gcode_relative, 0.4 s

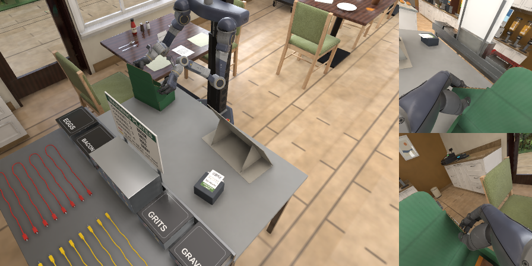R 606 -121 969, 70 43 -57, 50 -86 -4, 4, tips 17 37 124, 25 58 127, 7 55 126, -10 40 61, -21 39 55. L 598 121 968, 70 -42 -57, -48 -87 5, 0, tips 15 -44 122, 24 -56 126, 7 -60 126, -9 -40 64, -21 -39 57. Base. Camera 1352 1228 2035, -47 -47 -75, -71 71 0

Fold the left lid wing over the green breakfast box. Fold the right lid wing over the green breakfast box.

T1 G91 G1 X-6.7 Y16.3 Z0.9 A0.0 B0.0 C1.8 S2.4
T1 M100 (thumb) -0.7 -5.6 1.1
T1 M100 (index) 1.8 7.2 2.1
T1 M100 (middle) 0.6 7.4 2.2
T2 G91 G1 X-5.9 Y-15.3 Z0.2 A-0.3 B0.2 C-1.9 S3.0
T2 M100 (thumb) -0.9 6.1 0.8
T2 M100 (index) 0.4 -4.7 1.1
T2 M100 (middle) 0.5 -4.7 0.8
